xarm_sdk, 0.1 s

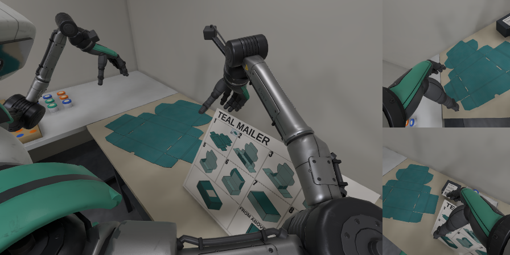R 531 -127 294, -16 49 -86, 97 -7 -23, 96, tips 15 -12 123, 21 106 124, 4 106 125, -13 107 122, -28 104 102. L 508 312 299, -1 0 -100, -100 0 1, 96, tips 15 12 123, 21 -106 124, 4 -106 125, -13 -107 122, -28 -104 102. Base. Camera 77 -376 576, 66 49 -57, 58 -81 -2
right.set_servo_cartesian([530.8, -127.2, 294.1, -165.3, -27.5, 78.9])
right.set_gripper_position(850)
right.move_thumb(15.1, -12.3, 123.0)
right.move_index(21.1, 105.7, 124.2)
right.move_middle(4.0, 106.3, 125.3)
right.move_ring(-12.5, 106.7, 121.6)
right.move_little(-28.1, 104.4, 102.2)
left.set_servo_cartesian([507.8, 312.0, 298.8, 179.7, 0.0, -90.0])
left.set_gripper_position(850)
left.move_thumb(15.0, 12.0, 123.1)
left.move_index(21.1, -105.7, 124.2)
left.move_middle(4.0, -106.2, 125.3)
left.move_ring(-12.6, -106.9, 121.5)
left.move_little(-28.1, -104.4, 102.2)
base.move(0.0, 0.0, 0.0)

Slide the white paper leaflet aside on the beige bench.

right.set_servo_cartesian([515.6, -89.8, 301.7, -147.5, -38.8, 63.0])
right.move_ring(-12.6, 106.7, 121.6)
left.set_servo_cartesian([508.0, 312.2, 299.0, 179.7, 0.0, -90.0])
